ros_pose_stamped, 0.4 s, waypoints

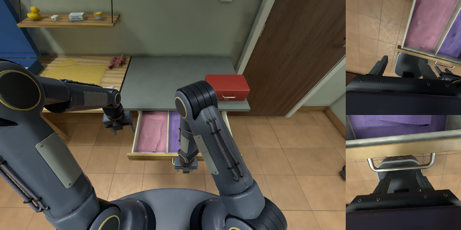R 315 -64 710, 0 0 -100, 0 -100 0, 64. L 423 231 932, 0 0 -100, 17 -99 0, 77. Base. Head 0 52. Camera 48 1 1536, 62 0 -79, 0 -100 0
right_pose: {position: {x: 0.3152, y: -0.0638, z: 0.7097}, orientation: {x: -1.000, y: 0.002, z: 0.001, w: 0.001}}
right_gripper: {position: 0.0641}
left_pose: {position: {x: 0.4225, y: 0.2308, z: 0.9320}, orientation: {x: 0.996, y: 0.085, z: 0.001, w: 0.001}}
left_gripper: {position: 0.0765}
base: {forward: 0.0000, left: 0.0000, turn_left: 0.000}
head: {pan: 0.000, tilt: 0.907}

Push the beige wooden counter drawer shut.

right_pose: {position: {x: 0.3185, y: -0.0640, z: 0.7097}, orientation: {x: -1.000, y: 0.001, z: -0.003, w: 0.000}}
left_pose: {position: {x: 0.4227, y: 0.2305, z: 0.9318}, orientation: {x: 0.997, y: 0.081, z: 0.000, w: -0.001}}
base: {forward: -0.0002, left: -0.0003, turn_left: 0.000}
head: {pan: -0.001, tilt: 0.907}
